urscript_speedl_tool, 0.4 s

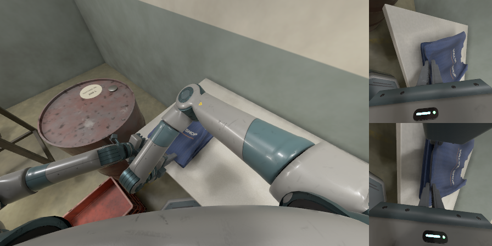R -55 679 262, 48 66 58, 44 -75 50, 8. L -159 679 347, 49 67 56, 43 -74 51, 8. Base. Head -5 55. Camera 1558, 0 82 57, 100 0 0

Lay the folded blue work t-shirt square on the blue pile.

speedl(in_tool([0.001, -0.001, -0.007, 0.00, 0.00, 0.00]), a=5) # right
rq_move(182) # right
speedl(in_tool([0.000, 0.000, -0.006, 0.00, 0.00, -0.03]), a=5) # left
rq_move(189) # left
set_base([0.000, 0.000, 0.000])
set_head([0.00, 0.00])
